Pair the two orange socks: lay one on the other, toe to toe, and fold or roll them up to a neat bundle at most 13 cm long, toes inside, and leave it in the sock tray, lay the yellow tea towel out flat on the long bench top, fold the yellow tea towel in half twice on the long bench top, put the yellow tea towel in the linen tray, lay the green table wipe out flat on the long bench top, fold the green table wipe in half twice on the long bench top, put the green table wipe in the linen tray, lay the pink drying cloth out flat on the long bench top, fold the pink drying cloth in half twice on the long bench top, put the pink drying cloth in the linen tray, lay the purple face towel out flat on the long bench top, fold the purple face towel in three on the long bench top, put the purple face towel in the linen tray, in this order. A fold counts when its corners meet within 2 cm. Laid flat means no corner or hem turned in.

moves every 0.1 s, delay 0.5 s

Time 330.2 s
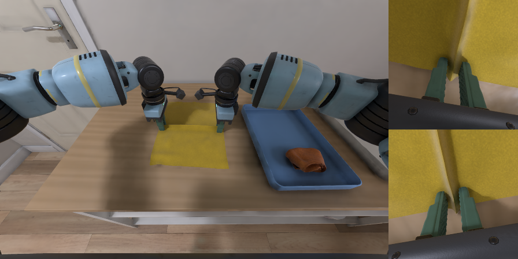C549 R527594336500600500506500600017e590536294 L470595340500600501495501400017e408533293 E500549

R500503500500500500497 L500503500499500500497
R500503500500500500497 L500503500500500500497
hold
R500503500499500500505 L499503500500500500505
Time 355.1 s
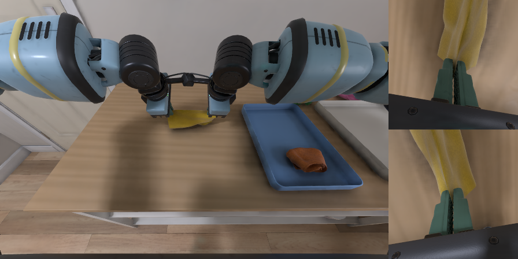C549 R516575336491590542500457590004e593523291 L481575337509590542501542409004e403518288 E500549

R500511485 L500511485
R500511484 L500512485
R499511484 L500511485
R499510483 L500510484
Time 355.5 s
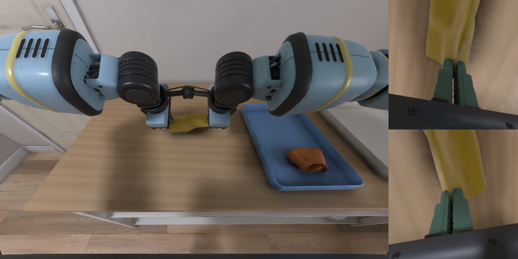C549 R516579330491590542500457591004e595524291 L481580330509590542501542409004e402519288 E500549

R500509483 L501510483
R500509483 L501510482
R500509484e500500500 L500509483
R500507487 L500507487
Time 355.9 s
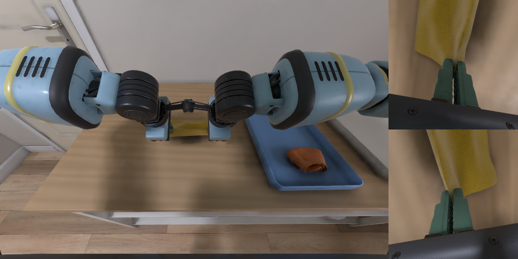C549 R516584323491590542500457590004e595526291 L481585324509590542501542409004e401521288 E500549

R500505492 L500504492
R500504496 L500503496
hold
hold
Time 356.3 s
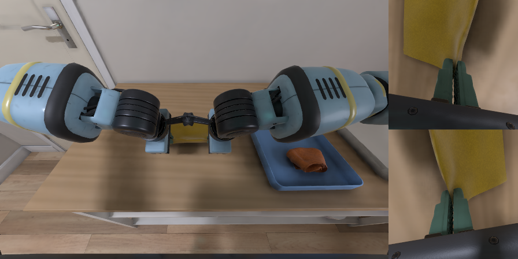C549 R516590315491590542500457590004e595528291 L481590315509590542500542409004e401523288 E500549

R501500497500500500514 L500500498500500500514
R501500494500500500528 L499500495500500500528
R502499493 L498498494
R503497494 L496497494
